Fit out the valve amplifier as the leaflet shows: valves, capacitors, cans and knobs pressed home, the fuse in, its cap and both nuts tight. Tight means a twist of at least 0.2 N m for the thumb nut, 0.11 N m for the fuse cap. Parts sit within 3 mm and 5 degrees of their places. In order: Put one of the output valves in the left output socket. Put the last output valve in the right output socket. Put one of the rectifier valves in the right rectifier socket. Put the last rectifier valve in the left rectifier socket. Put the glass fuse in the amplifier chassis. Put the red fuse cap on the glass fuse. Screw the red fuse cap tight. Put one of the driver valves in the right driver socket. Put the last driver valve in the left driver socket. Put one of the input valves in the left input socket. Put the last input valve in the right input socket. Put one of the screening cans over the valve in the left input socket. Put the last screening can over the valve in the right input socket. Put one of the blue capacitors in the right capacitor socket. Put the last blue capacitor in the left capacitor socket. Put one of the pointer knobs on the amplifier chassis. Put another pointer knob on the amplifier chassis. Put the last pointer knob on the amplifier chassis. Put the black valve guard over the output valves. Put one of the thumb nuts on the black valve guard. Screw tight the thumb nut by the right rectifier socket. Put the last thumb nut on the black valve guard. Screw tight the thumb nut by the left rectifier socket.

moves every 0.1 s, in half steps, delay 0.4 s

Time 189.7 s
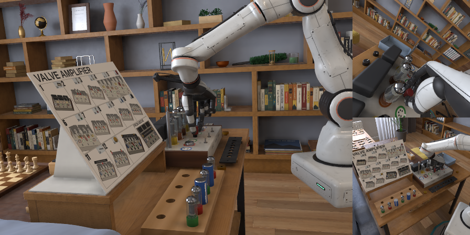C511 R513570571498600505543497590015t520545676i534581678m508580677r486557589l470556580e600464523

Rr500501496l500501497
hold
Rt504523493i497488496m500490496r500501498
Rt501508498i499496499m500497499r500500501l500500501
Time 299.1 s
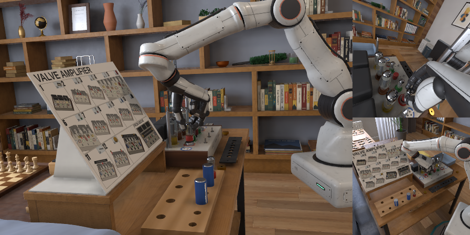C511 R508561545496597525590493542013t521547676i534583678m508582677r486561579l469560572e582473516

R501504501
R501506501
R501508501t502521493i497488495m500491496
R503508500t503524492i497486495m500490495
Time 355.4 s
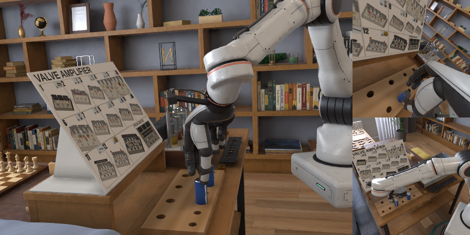C511 R507571450492600502479497598039t521536677i534597678m509597678r486557594l470555585e594474486

hold
hold
Rt500504500i500494500m500495500
hold
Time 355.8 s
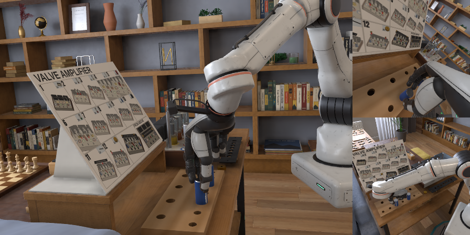C511 R507575450492600502479497598039t521536677i534597678m509597678r486557594l470555585e594475485

Rt500504500i500493500m500495500
Rt500504500i500493500m500495500
Rt500504500i500493500m500495500
Rt500504500i499493499m500495500
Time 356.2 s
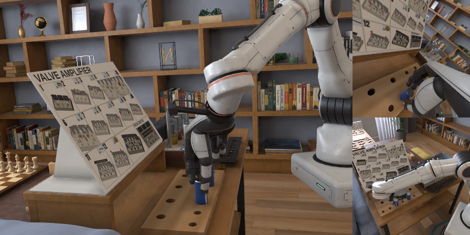C511 R507575450492600502479497598034t521538677i534593679m509594678r486557594l470555585e594475485

Rt500499500i499498499m500495500
Rm500494500
Rt501513497i499493498m499496498r500500499l500500498
Rt502525493i498488497m499493496r500500496l500500496
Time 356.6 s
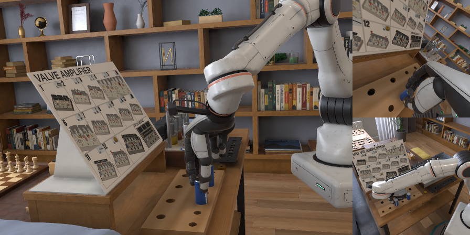C511 R507575450492600502479497598025t521542677i534587679m509588678r486557594l470555585e594475485

Rt502525493l501501496
Ri498488496m500491496r500500496l501501496
Ri498487496r500500496l501501496
R503496503r500501496
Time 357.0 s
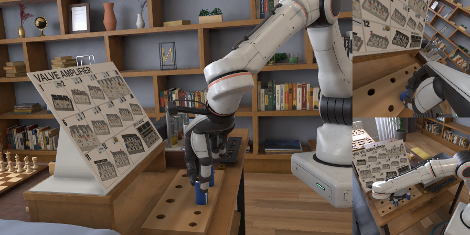C511 R507575450492600502479497598022t521541677i534584678m509585678r486557593l470555584e594475485

R503494503r500501496l500501497
R501488501r500501496l500501497
R500484503
R502474504r500501496l500501497
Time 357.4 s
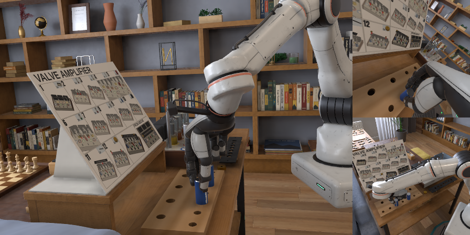C511 R507575450492600502479497598020t521543676i534584679m509585678r486557588l470556579e594475485

R500460508
R501440514t503525492i497486495m499490495r499502498l500501498
R501422520t503528491i497485494m499488494r499502499l500501499
R503416535t503525492i497486495m499490495r499502499
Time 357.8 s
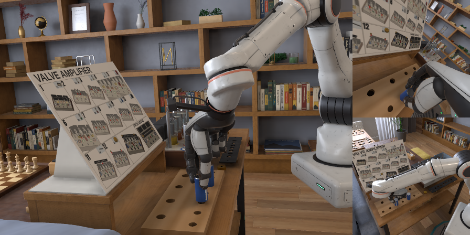C511 R507573450492600502480497598020t521543677i534584679m509585678r486558583l470558575e594474485

R507428558t503528491i497485495m499489495r500502499
R509448579501498499500t503531490i496484495m500488495
R513470590i496484494
R513482598500498500500m500487494
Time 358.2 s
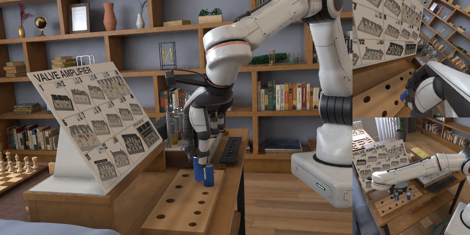C511 R507559453492600501479497598020t521543676i535584678m509585677r486560580l469559572e597471489

R513484598t503530490i497483494
R513482601503498500500
R513484598503498500500
R513484598503498500500
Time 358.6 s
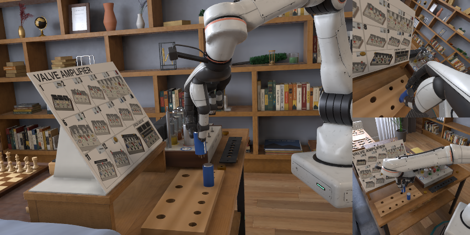C511 R509549471492600501478498598020t521544676i534584679m509585678r486561579l469559572e605465500

R516486598503496500500
R517488600503496500500
R519490598503496500500
R520490600503496500500
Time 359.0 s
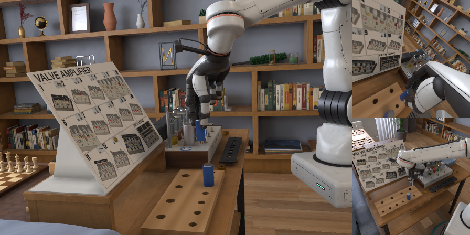C511 R512546492492600500476498597020t521544676i535584679m509585678r486561579l469559572e616461511

R522492598501494501500
R523496597501492501500
R524498595504492501500
R526498596504492501500
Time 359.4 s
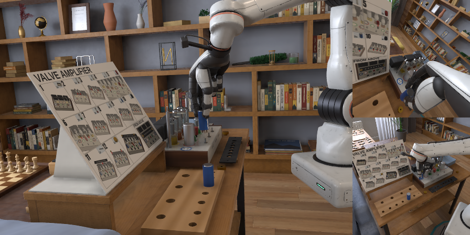C511 R515544511493600500473498596019t521544676i535584679m509585678r486561579l469559572e627460519

R527498598504492501500
R527498595503492500500
R527498595501494501500
R526496596503494503500
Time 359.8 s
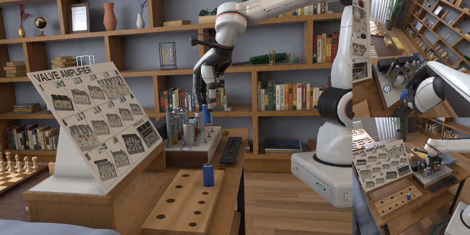C511 R520543532493600499467498594019t521544676i535584679m509585678r486561579l469559572e640460521

R526496596504492501500
R526498596503492500500
R526498596503492500500
R522500598504490501500
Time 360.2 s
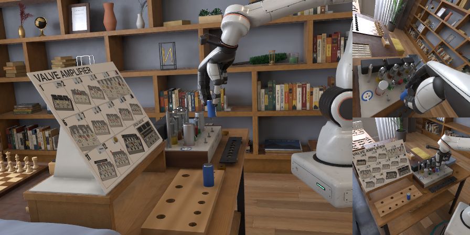C511 R526543556493600498460499592019t521544676i535584679m509585678r486561579l469559572e650462518

R513504598504490501500
R500508598504488501500
R485514594503484503500
R469522588503482503500
